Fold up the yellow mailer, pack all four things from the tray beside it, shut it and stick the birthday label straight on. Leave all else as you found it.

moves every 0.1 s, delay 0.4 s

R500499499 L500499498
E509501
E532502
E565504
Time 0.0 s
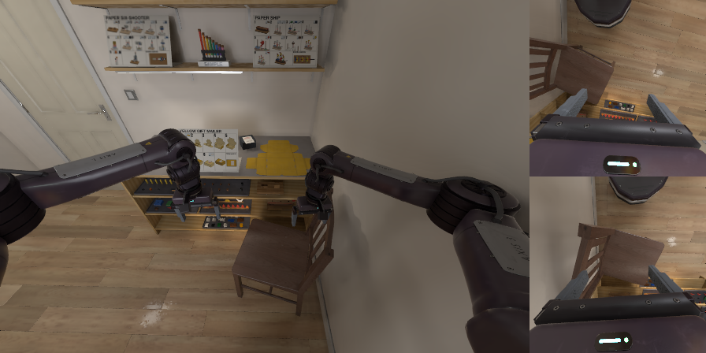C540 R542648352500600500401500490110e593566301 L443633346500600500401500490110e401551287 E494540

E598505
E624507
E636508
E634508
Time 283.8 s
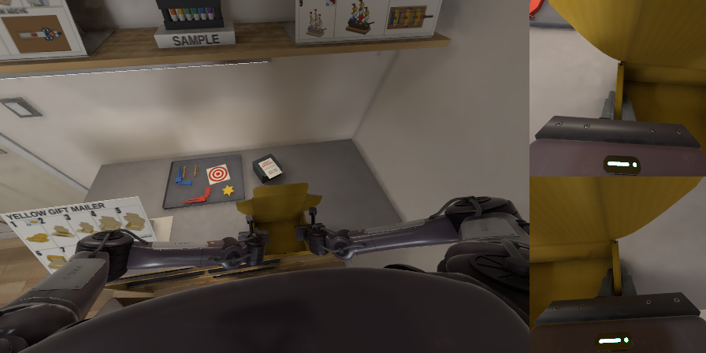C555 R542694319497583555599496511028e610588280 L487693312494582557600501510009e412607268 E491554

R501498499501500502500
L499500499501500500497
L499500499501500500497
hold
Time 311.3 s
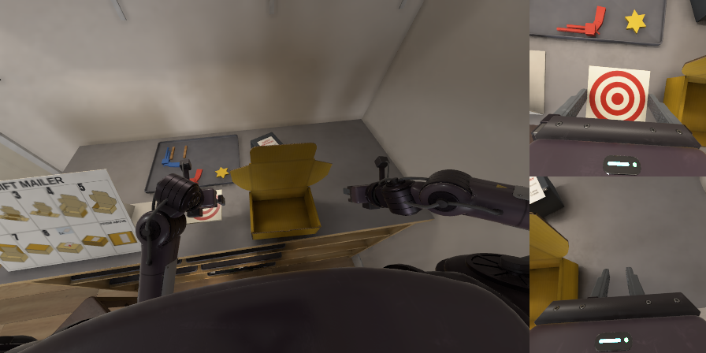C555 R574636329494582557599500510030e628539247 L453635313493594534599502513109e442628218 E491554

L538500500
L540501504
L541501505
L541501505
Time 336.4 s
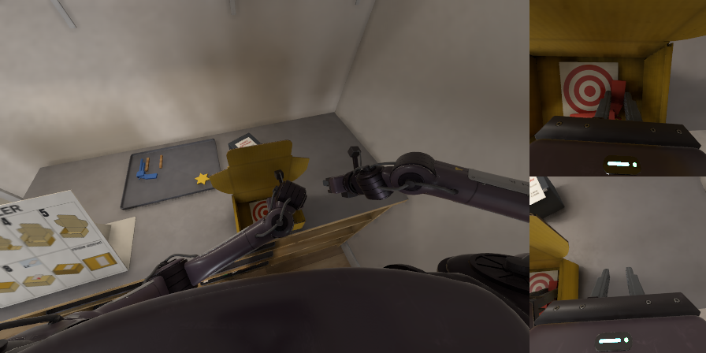C555 R558637338486582556597501524030e627554259 L514659320496597526599500517023e446622255 E491554

L500500499500500500519
hold
L499500499
hold
hold
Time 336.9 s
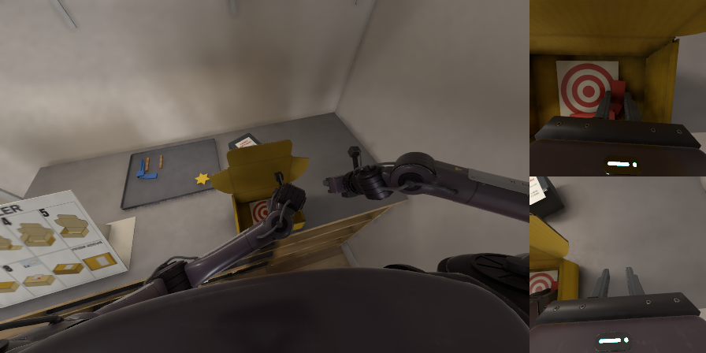C555 R558637338486582556597501524030e627554259 L514660320496597526599500517023e446622255 E491554

hold
hold
hold
L499487499
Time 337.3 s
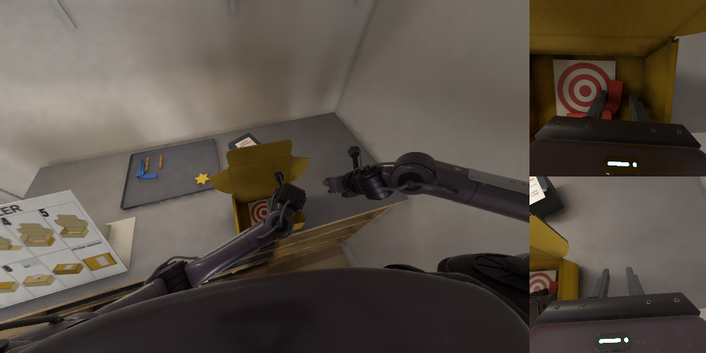C555 R558637338486582556597501524030e627554259 L514660320496597526599500517042e446622255 E491554

L499474499e499494514
L494468499501500500500e493492517
L488468497503500500500
L486467495503500500500
L484468494503500501506
L474479493502499501500
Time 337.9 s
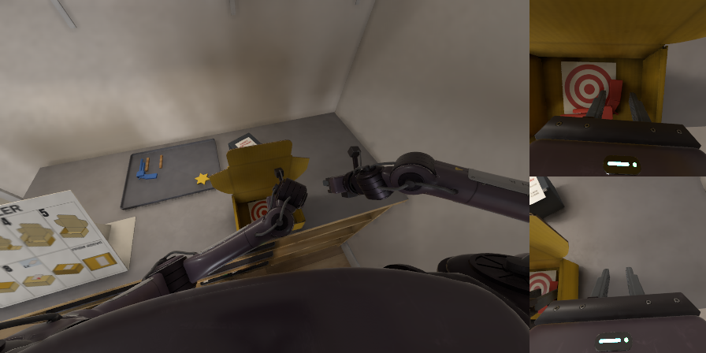C555 R557637338486582556597501524030e627554259 L513651320496596526599500517042e444620259 E491554

L463491491e468498495
L456497489501498500500
L455497488
L457497488
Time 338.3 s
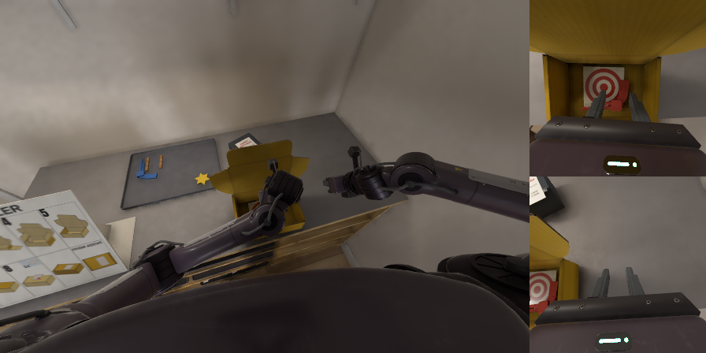C555 R558637338486582556597501524030e627554259 L505639318495595531599500517042e434618263 E491554

L459497489500498501500
L459496489501498501500e469495482
L457496489501498501500e469493479
L457497489e472493474
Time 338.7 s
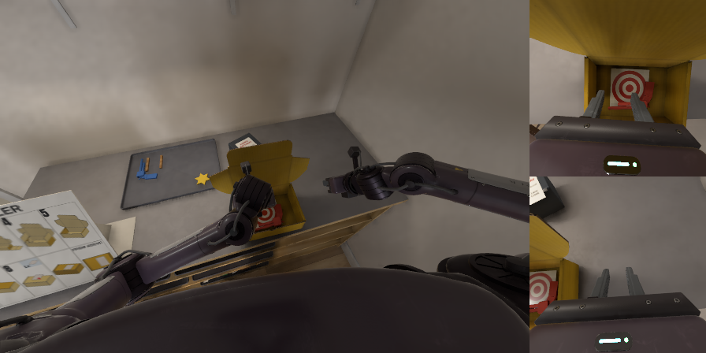C555 R558637338486582556597501524030e628554259 L486637313495595532598499519048e418617255 E491554

L458497489501498500500e475493472
L458496488e477492471
L458496490501498501500
L456498497501495501500
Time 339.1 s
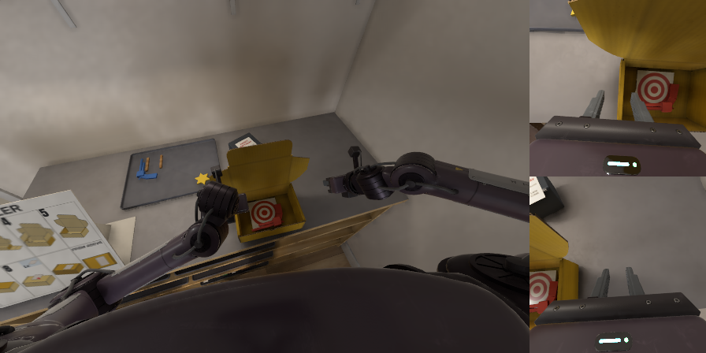C555 R558637338486582556597501524030e628554259 L468636308493594533598500521048e405615245 E491554

L454500504502492501500e494498475
L455500507502490501500e508507469
L456501508502490501500e528519461
L461503513502488502500e533521475
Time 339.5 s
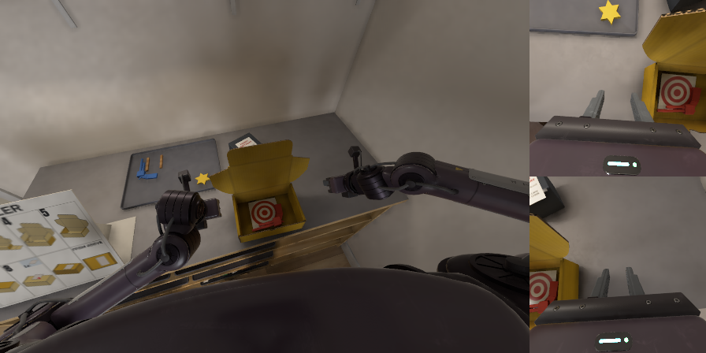C555 R558636338486582556597501524030e628554259 L452634305492594534597499524048e397612235 E491554

L467505522501485502500e525515500
L471505528501484501500e517510516
L472505528501483501500e513507519
L472505527501483501500e510506520
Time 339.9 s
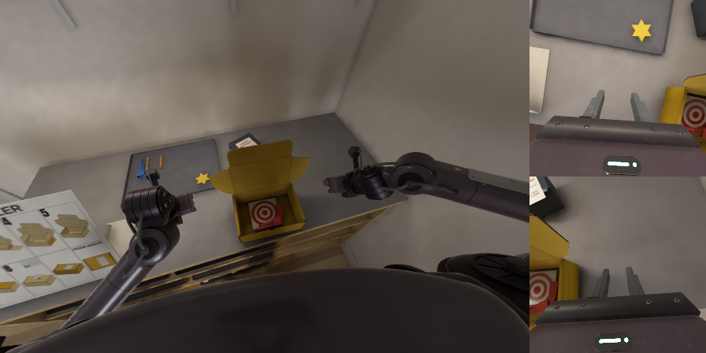C555 R558636338486582556597501524030e628554259 L430635309485593535591499540048e405617218 E491554

L472504527502484501500e506503524
L472504527502484501500
L473504527502484501500
L475505523501484500500
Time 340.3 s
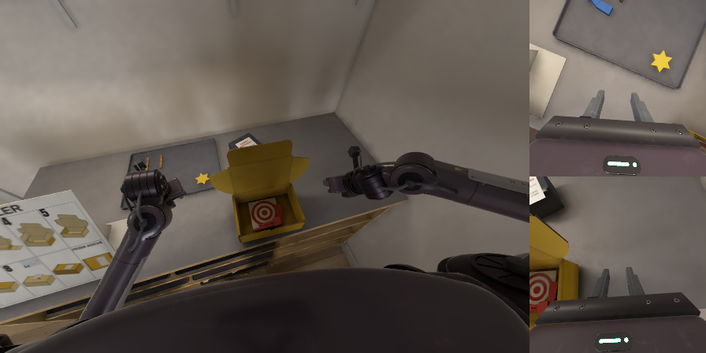C555 R558637338486582555597501524030e628554259 L418637322475592530578501562048e412621226 E491554

L477506518500484500500
L478505516500485500500
L478504515501485500500
L479504515501485500500
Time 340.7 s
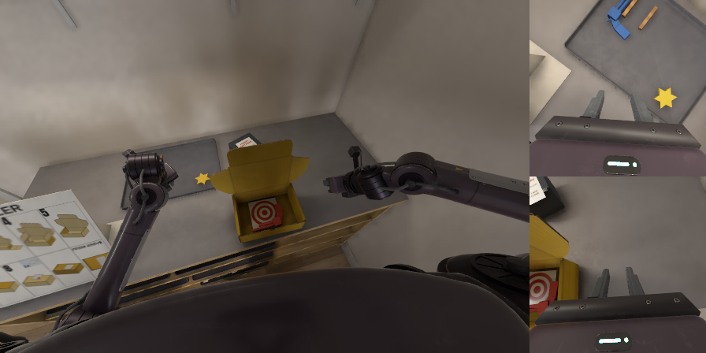C555 R558636338486582556597501524030e628554259 L406639333468591525561500579048e411620237 E491554

L479504515500485500500
L478503515500484500500
L478503515501484500500
L478503515501485500500
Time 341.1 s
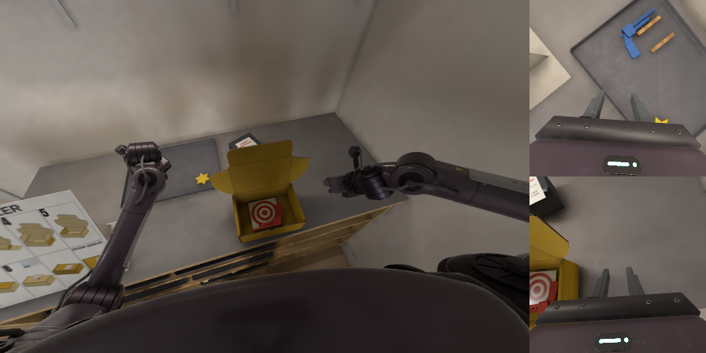C555 R558636338486582556597501524030e628554259 L397642340463591517543500590048e410618244 E491554

L478504514500485500500
L479505516500485501500
L481507518501485501500
L481509521501485500500
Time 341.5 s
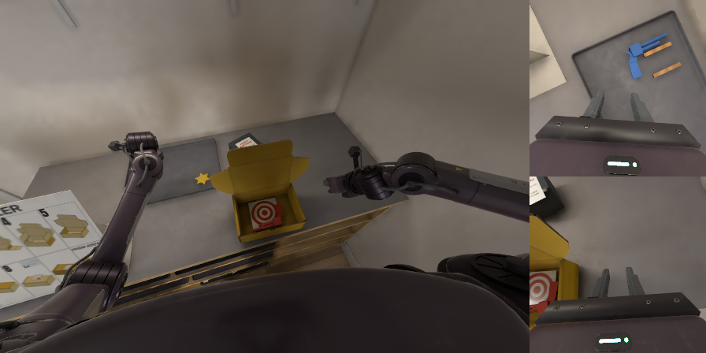C555 R558636338486582556597500524030e628554259 L387644348460591507517500599048e410612257 E491554

L480509522500486500500
L487506514500491500500
hold
hold
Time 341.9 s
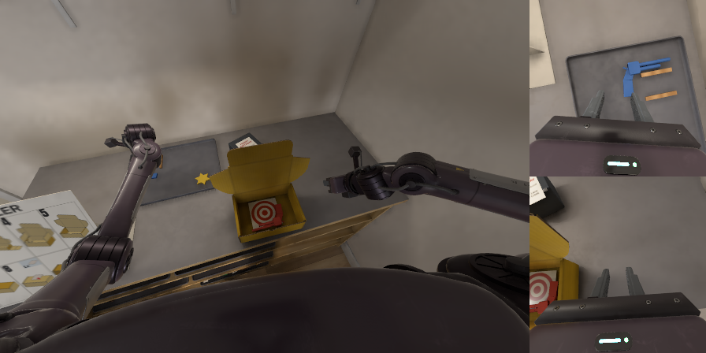C555 R558636338486582556597500524030e628554259 L377647356459591497493500600048e413605270 E491554

L499499498501500500500
hold
L500500499500500500496
L500505498
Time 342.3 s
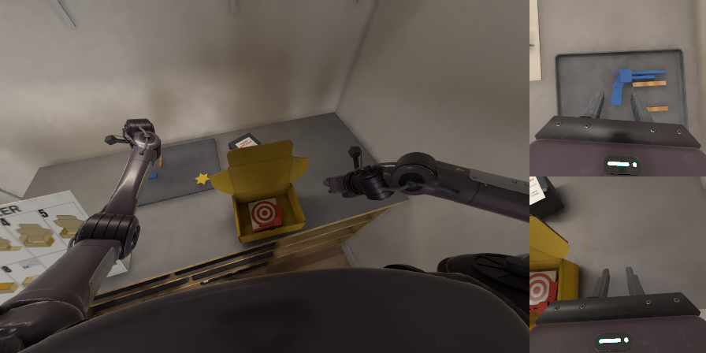C555 R558636338486582556597500524030e628554258 L374649360460591494485500599048e415600276 E491554

L499511497
L499515497500500500506
L498515498e508499505
L498517498e508498505
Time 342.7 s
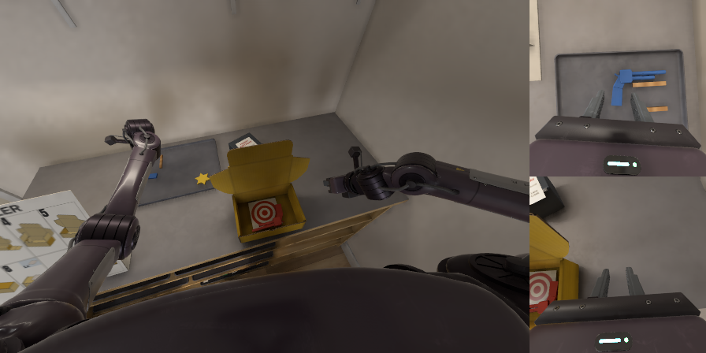C555 R558636338486582555597501524030e628554258 L374649360460591494485500599048e415600276 E491554

L499517498e507498504
L500512498e505499503
Le503499503
hold
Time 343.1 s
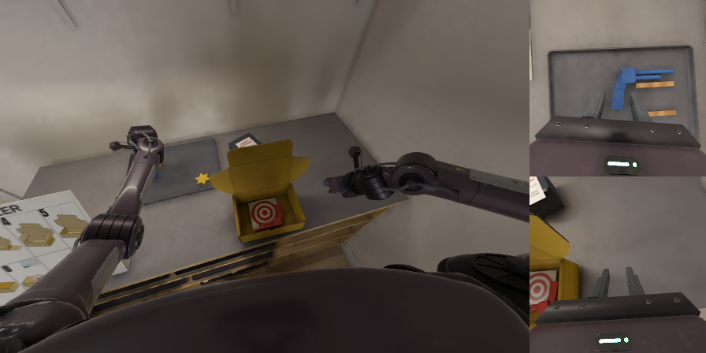C555 R558636338486582556597501524030e628554258 L373656359460591494485500599044e417601277 E491554

hold
L499499498500500500494
hold
hold
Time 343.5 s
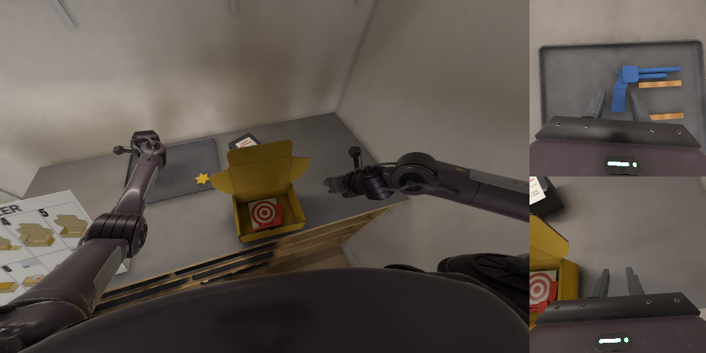C555 R558636338486582556597501524030e628554258 L373660359460591494485500599044e418601277 E491554

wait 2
L500499499500500500494
hold
L500499499501500500494
hold
L499500498500500500494
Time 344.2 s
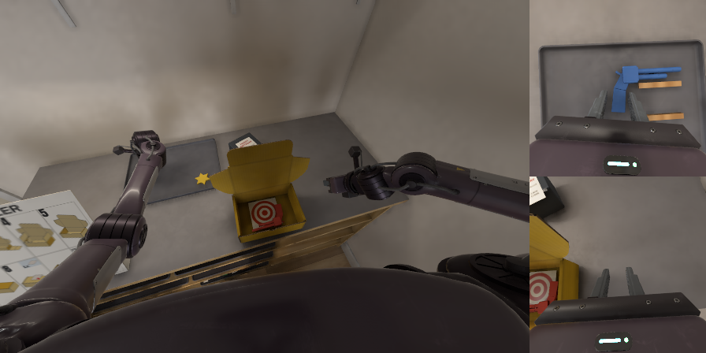C555 R558636338486582556597501524030e628554258 L373660359460591494485500599032e418601277 E491554

hold
L500500498500500500494
hold
L500499498500500500494
